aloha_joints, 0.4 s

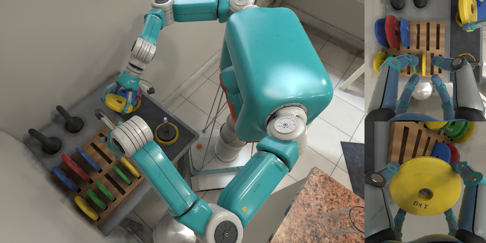R joints 78 33 -59 99 54 -66 66, 554 19 960, 53 45 -71, 76 11 64, 103, tips 0 -58 124, 58 0 123, 0 59 123, -58 0 123. L joints 70 59 -35 102 -95 88 -38, 536 217 1045, 36 -35 -86, -10 -94 34, 34, tips 0 24 123, 24 0 123, 0 -24 123, -24 0 124. Torso joints 378. Base. Camera 382 499 1670, -7 -47 -88, -99 11 2
[1.225, 1.032, -0.605, 1.773, -1.650, 1.534, -0.671, 0.27, 0.000, 0.024, 0.123, 0.024, 0.000, 0.123, 0.000, -0.024, 0.123, -0.024, 0.000, 0.124, 1.353, 0.568, -1.033, 1.719, 0.935, -1.155, 1.147, 0.82, 0.000, -0.058, 0.124, 0.058, 0.000, 0.123, 0.000, 0.059, 0.123, -0.058, 0.000, 0.123, 0.378, 0.000, 0.000, 0.000]

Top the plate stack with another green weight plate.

[1.093, 1.088, -0.615, 1.745, -1.720, 1.431, -0.796, 0.28, 0.000, 0.024, 0.123, 0.024, 0.000, 0.123, 0.000, -0.025, 0.123, -0.024, 0.000, 0.124, 1.425, 0.610, -1.048, 1.602, 1.219, -1.301, 0.969, 0.70, 0.000, -0.029, 0.122, 0.013, -0.003, 0.116, 0.000, 0.015, 0.117, -0.013, -0.003, 0.116, 0.380, 0.000, 0.000, 0.000]
